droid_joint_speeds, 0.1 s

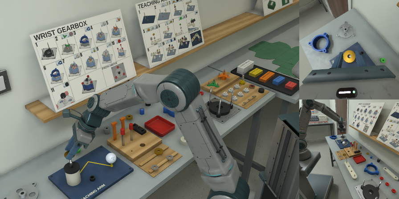R joints 38 23 -10 103 49 40 -82, 525 -353 165, 57 0 -82, 1 -100 0, 39. Torso joints 431. Base. Camera 473 632 989, -21 -82 -54, -97 25 0

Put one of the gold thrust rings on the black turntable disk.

[0.05, 0.06, 0.04, 0.04, 0.08, -0.06, -0.12, 0.74, 0.000, 0.000, 0.000, 0.00]
